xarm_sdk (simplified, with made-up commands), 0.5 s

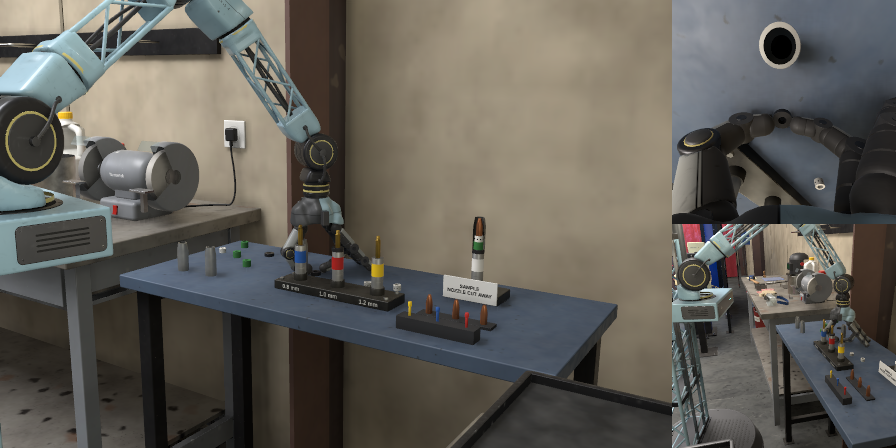R 724 2 8, 0 0 -100, 92 -39 1, 17, tips 0 -23 158, 30 122 160, 0 17 160, -30 121 160. Camera -339 -1160 449, 68 70 -20, 72 -69 0
arm.set_servo_cartesian([724.1, 2.0, 8.1, 179.7, 0.1, 67.2])
arm.set_gripper_position(97)
arm.move_thumb(0.0, -23.3, 158.1)
arm.move_index(30.3, 121.6, 159.8)
arm.move_middle(0.0, 17.4, 159.8)
arm.move_ring(-30.3, 121.2, 160.1)

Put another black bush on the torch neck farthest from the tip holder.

arm.set_servo_cartesian([723.6, 2.1, 16.2, 179.7, 0.1, 67.2])
arm.set_gripper_position(13)
arm.move_thumb(0.0, -19.3, 156.0)
arm.move_index(30.3, 109.8, 168.7)
arm.move_middle(0.0, 11.9, 157.6)
arm.move_ring(-30.3, 109.7, 168.7)
